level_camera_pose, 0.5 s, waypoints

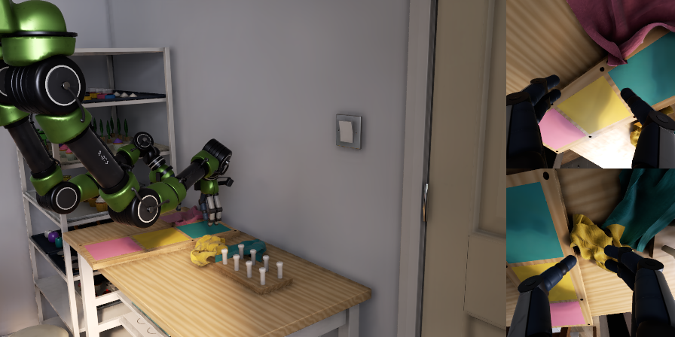R -155 500 1552, -1 100 0, 48 1 -87, 40, tips 0 -30 145, 12 28 146, -12 28 146. L -334 505 1724, -1 100 -1, 99 1 -17, 89, tips 0 54 146, 12 -53 147, -12 -52 147. Base. Camera 1383, -1 21 98, 100 3 0
R461625638499600500548501413040t500500500i500500500m500500500 L417626681499600499599501483089t500500500i500500500m500500500 B500500500

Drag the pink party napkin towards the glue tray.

L427625697500600501600500494090i500500499
